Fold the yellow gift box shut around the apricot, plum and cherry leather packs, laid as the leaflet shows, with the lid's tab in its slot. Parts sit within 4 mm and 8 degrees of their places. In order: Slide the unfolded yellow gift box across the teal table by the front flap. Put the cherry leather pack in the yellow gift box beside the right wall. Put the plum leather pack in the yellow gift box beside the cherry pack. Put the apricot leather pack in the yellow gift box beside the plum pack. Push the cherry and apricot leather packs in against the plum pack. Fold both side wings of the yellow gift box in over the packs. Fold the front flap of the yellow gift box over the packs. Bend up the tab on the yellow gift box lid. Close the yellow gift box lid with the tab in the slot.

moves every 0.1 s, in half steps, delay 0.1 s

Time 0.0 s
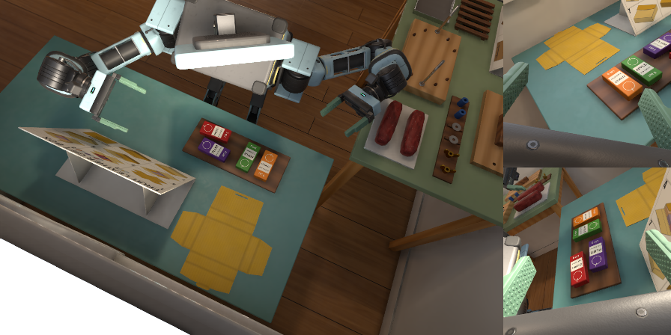C568 R434707370590533473463530412110e373749431 L579711368423530444458542580110e640737462

hold
R500496500 L500496500
R500488502e502488500 L500488502e499484506
R502478502e504478503 L502478502e500468510
R502466502e507466505 L502468502e502458511
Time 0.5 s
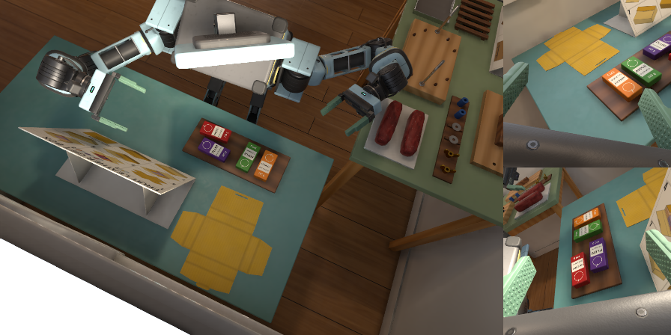C568 R434704370590533473463530412110e374747432 L579709368423530444458543580110e639734462

R502460502e507458505 L502462502e504452509
R500454502e507452504 L500454502e505448507
R500456500e507454504 L500454500498500500500e505450503
R500456500498500500500e507456504 L500456500e505452503
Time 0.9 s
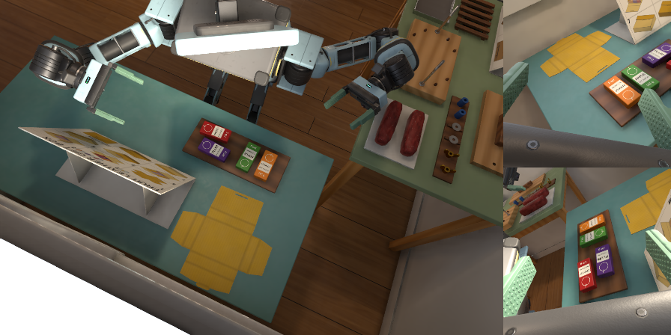C568 R435694371590533473463530412110e375737432 L579699369423530444458543580110e640723464

R500460500e507458505 L500460500e505454503
R500460500e507456505 L500460500e505454503
R500460500e507454505 L500460500e505452503
R500460500e507454505 L500458500e505452503
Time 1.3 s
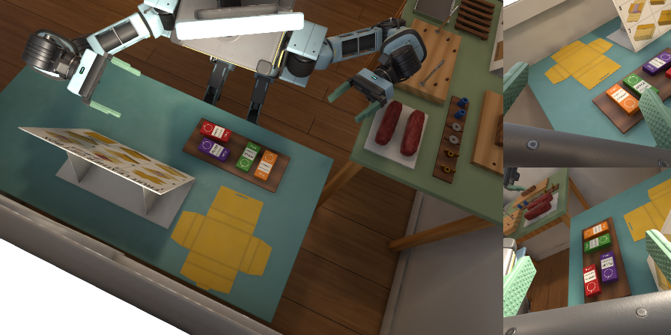C568 R435685371591533473463529412110e377727434 L579690369423530444458543580110e642713464

R500458498e505452505 L500458498e504452503
R500460498e505456503 L500462498e504456501
R500458500e506456501 L500460500e504456501
R500460500e505456503 L500460500e504456501
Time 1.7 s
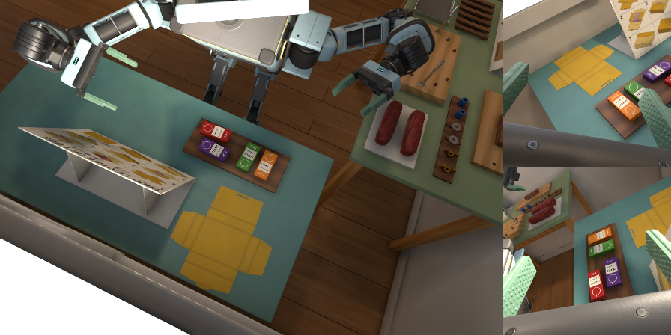C568 R435677371591533473463529412110e378720434 L579682369423530444458543580110e642705464

R500460500e505456503 L500458500e504456501
R500458500e506454501 L500456500e504456501
R500458500e506454501 L500456500e504456501
R498458500e505454503 L498458500e504456501
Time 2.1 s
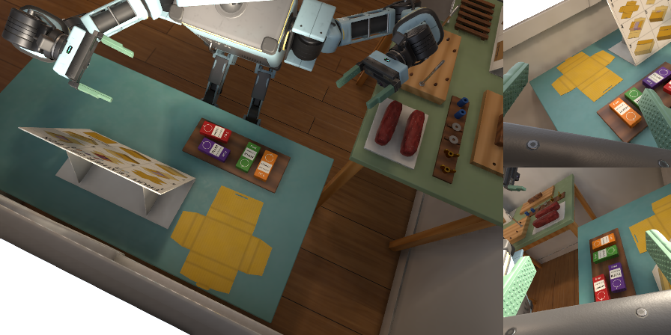C568 R435667371591533473463529412110e379708435 L579672369423530444458543580110e643693464

R498456498e505452503 L498456500e504454501
R500456498e505452503 L500456500e502454500
R500458500e505454503 L502456498e502454500
R500458500e505454503 L500456498e504456501
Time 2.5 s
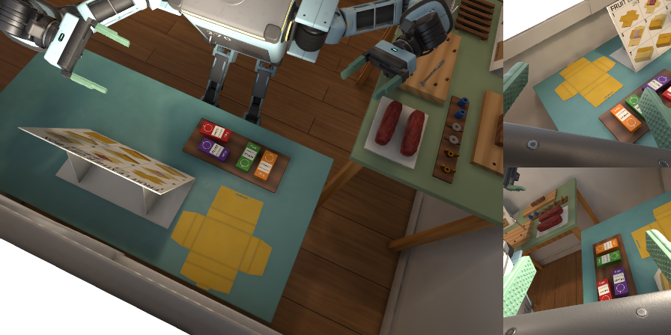C568 R435658371591533473463529412110e380700436 L579663369423530444458543580110e644685464

R500454500e505452503 L500454500e504454501
R500458500e505452503 L500458500e504454501
R500466498e505458507 L500466500e504454503
R498478498502500500500e503468507 L498476498e503462505
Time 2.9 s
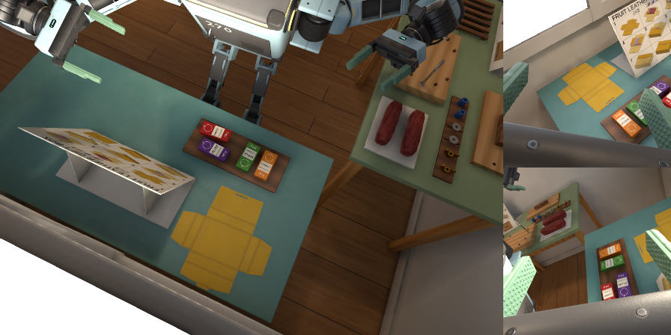C568 R435648370591533473463529412110e381688437 L579653369423530444458543580110e645673464

R498488498 L498488498502500500500e502476502
R498500498 Le500490500
L500498500
hold
